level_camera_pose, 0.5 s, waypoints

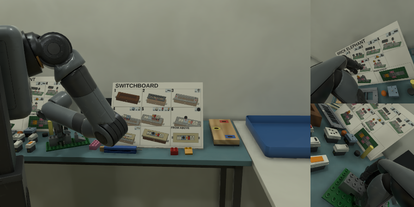R -448 486 1202, -1 100 1, -38 -1 92, 25, tips 17 27 123, 25 69 124, 6 68 124, -14 43 56. L -654 242 1278, 0 100 0, 38 0 -93, 96, tips 17 13 122, 29 -106 123, 6 -107 125, -18 -107 121. Base. Camera 1286, -1 27 96, 100 3 0
R388622550499600501462499592025t500500500i500500500m500500500r500500500 L336560570500600500538500407096t500500500i500500500m500500500r500500500 B500500500

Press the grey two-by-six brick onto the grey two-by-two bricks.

R388624549500600499462501593010t502521494i499489498m500489497 L336561570500600500538500408096
